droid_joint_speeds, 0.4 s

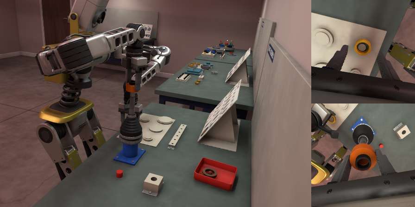R joints 109 37 -84 115 -68 99 21, 349 -106 332, 0 0 -100, 86 -51 0, 53. L joints 89 22 -120 126 -110 66 19, 267 62 60, 0 0 -100, -100 0 0, 66. Torso joints 411. Base. Camera 745 -1009 632, -29 89 -35, 94 33 7

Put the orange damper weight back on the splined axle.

[-0.06, 0.01, -0.04, 0.05, -0.07, -0.05, 0.01, 0.61, 0.00, 0.00, 0.00, 0.00, 0.00, 0.00, 0.00, 0.40, 0.000, 0.000, 0.000, 0.000]
